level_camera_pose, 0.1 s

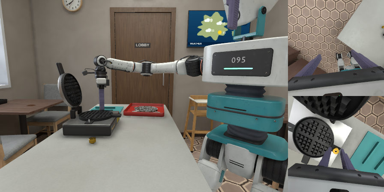R -242 204 898, 0 100 -1, -31 1 95, 38. L 222 -97 282, 0 100 0, -67 0 74, 128. Base. Camera 290, 0 15 99, 100 -1 0
R440551474500600499469501595038 L556476321500600500433500574128 B500500500

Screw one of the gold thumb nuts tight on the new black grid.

R440551475500600499469501595000
